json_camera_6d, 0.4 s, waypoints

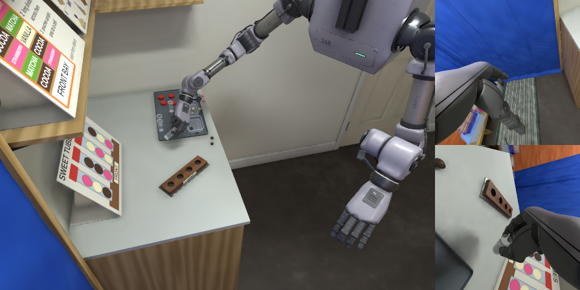R -197 -69 1408, -62 66 42, 30 70 -65, 19, tips 15 29 124, 22 64 125, 5 61 125, -12 43 56, -28 39 51. L 354 210 828, 0 72 69, 72 -48 50, 96, tips 15 12 123, 26 -105 124, 5 -106 125, -16 -106 122, -40 -102 103. Base. Camera 1040, 0 -72 -70
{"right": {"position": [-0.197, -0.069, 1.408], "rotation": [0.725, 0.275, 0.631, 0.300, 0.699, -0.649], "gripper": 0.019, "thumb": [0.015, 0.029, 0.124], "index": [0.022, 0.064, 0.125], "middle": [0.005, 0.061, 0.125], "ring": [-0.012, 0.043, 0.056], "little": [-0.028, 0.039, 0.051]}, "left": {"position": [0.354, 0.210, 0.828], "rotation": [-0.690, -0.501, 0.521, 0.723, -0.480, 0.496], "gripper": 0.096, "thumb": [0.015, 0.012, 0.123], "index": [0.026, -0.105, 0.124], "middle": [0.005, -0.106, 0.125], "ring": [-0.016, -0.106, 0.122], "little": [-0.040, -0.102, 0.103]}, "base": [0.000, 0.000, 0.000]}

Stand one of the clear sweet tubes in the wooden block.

{"right": {"position": [-0.216, -0.014, 1.347], "rotation": [0.946, 0.233, 0.223, -0.015, 0.723, -0.691], "gripper": 0.004, "thumb": [0.017, 0.044, 0.120], "index": [0.021, 0.055, 0.123], "middle": [0.005, 0.055, 0.122], "ring": [-0.012, 0.043, 0.056], "little": [-0.027, 0.039, 0.051]}, "left": {"position": [0.354, 0.210, 0.828], "rotation": [-0.690, -0.503, 0.520, 0.724, -0.480, 0.496], "gripper": 0.096, "thumb": [0.015, 0.012, 0.123], "index": [0.026, -0.105, 0.124], "middle": [0.005, -0.106, 0.125], "ring": [-0.016, -0.106, 0.122], "little": [-0.040, -0.102, 0.103]}, "base": [0.000, 0.000, 0.000]}
